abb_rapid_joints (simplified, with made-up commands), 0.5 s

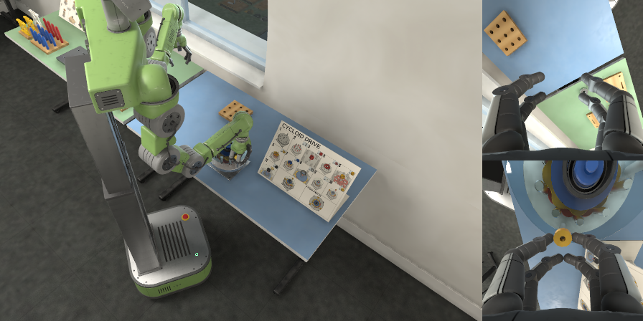R joints -28 -10 37 67 141 116 139, 422 -17 139, 0 -1 -100, 86 51 -1, 25, tips 18 -20 147, 18 21 147, -18 9 143, -18 -7 143. L joints 58 -27 87 57 113 156 51, 281 519 350, 1 0 -100, -100 6 -1, 56, tips 19 36 146, 18 -36 146, -18 -36 146, -18 36 146. Torso joints 847. Base. Camera 17 -1002 1462, 24 58 -78, 94 -34 4
T_ROB_R: MoveAbsJ [-27.9,-9.7,36.6,67.4,141.1,116.0,138.7], v10, fine, tool0;
T_ROB_R: g_MoveTo 25.4;
T_ROB_R: Set_thumb [18.2,-20.4,147.0];
T_ROB_R: Set_index [18.4,21.0,146.8];
T_ROB_R: Set_middle [-18.4,8.9,143.3];
T_ROB_R: Set_ring [-18.4,-6.8,143.2];
T_ROB_L: MoveAbsJ [58.3,-27.0,86.5,56.7,113.2,156.2,51.0], v10, fine, tool0;
T_ROB_L: g_MoveTo 55.8;
T_ROB_L: Set_thumb [18.8,35.9,146.1];
T_ROB_L: Set_index [18.4,-35.8,146.2];
T_ROB_L: Set_middle [-18.4,-36.2,146.4];
T_ROB_L: Set_ring [-18.4,36.1,146.2];
Set_torso [847.5];
Set_base [0.0,0.0,0.0];

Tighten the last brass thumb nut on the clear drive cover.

T_ROB_R: MoveAbsJ [-29.7,-9.7,43.1,58.4,143.2,111.7,78.4], v80, fine, tool0;
T_ROB_R: g_MoveTo 32.4;
T_ROB_R: Set_thumb [18.2,-23.8,147.0];
T_ROB_R: Set_index [18.4,23.6,146.6];
T_ROB_R: Set_middle [-18.4,23.2,146.2];
T_ROB_R: Set_ring [-18.4,-22.9,146.2];
T_ROB_L: g_MoveTo 56.1;
T_ROB_L: Set_thumb [18.8,36.1,146.1];
T_ROB_L: Set_index [18.4,-36.1,146.3];
T_ROB_L: Set_middle [-18.4,-36.5,146.4];
T_ROB_L: Set_ring [-18.4,36.4,146.2];
